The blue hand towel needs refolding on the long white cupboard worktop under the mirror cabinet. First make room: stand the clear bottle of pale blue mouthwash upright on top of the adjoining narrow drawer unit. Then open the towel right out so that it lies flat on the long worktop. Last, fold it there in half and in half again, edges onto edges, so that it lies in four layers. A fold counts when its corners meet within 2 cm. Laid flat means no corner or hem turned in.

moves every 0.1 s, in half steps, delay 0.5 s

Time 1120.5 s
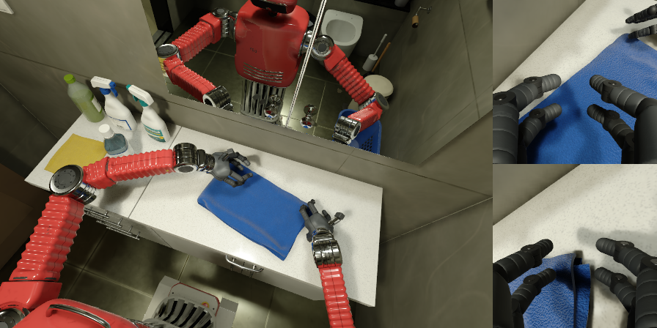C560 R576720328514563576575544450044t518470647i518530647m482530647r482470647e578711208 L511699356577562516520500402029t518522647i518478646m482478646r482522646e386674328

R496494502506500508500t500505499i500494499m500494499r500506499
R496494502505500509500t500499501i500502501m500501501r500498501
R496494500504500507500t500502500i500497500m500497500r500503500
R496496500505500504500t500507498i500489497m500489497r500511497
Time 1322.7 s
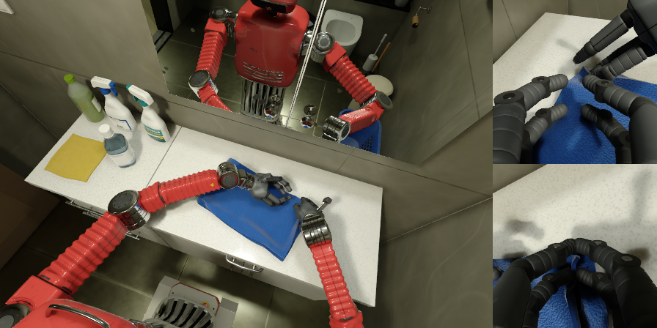C560 R570721333516577562580527447000t518496647i518505648m482508645r482491646e579699220 L549715341589544490489500401014t518515646i518485647m482484647r482515647e420695317

L491504505501504502500
L488504506501504502500
L486500507501504502500
L482498509501504502500
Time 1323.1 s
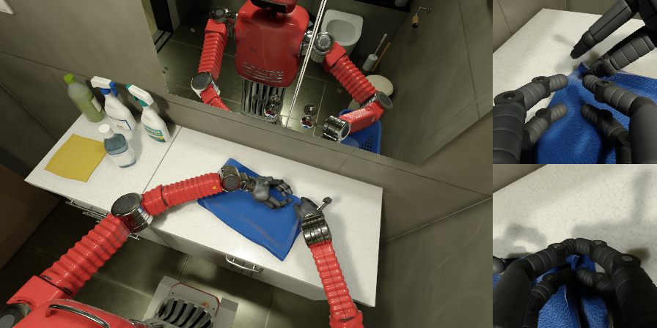C560 R570721333516577562580527447000t518496647i518505648m482508645r482491646e579699220 L550719340589544490489499401014t518515646i518485647m482484647r482515647e421697316

L483498511500504500500
L483498511500506500500m500501500r500501500
L483500511499506503500
L484498508499504503500
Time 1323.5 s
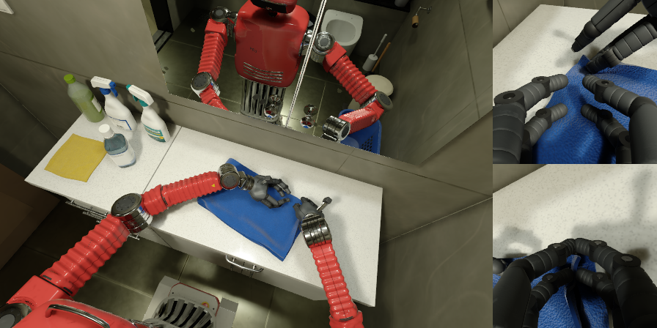C560 R570721333516577562580527447000t518496647i518505648m482508645r482491646e579699220 L548720341588545488486500401014t518515646i518485647m482484647r482515647e421698316

L484498508501504502500
L482498509501506502500r500499500
L481498512
L480498513500504500500
